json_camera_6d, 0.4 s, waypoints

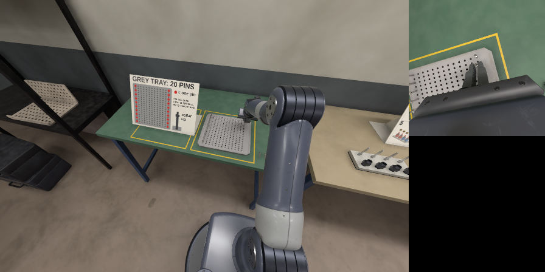R 255 -104 875, 12 15 98, 97 18 -15, 7. Base. Camera 665, 0 -64 -77
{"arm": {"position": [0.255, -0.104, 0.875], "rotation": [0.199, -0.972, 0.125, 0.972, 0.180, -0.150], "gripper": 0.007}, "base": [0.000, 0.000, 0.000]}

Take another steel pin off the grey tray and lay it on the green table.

{"arm": {"position": [0.364, -0.059, 0.830], "rotation": [0.232, -0.818, 0.527, 0.972, 0.177, -0.152], "gripper": 0.005}, "base": [0.000, 0.000, 0.000]}
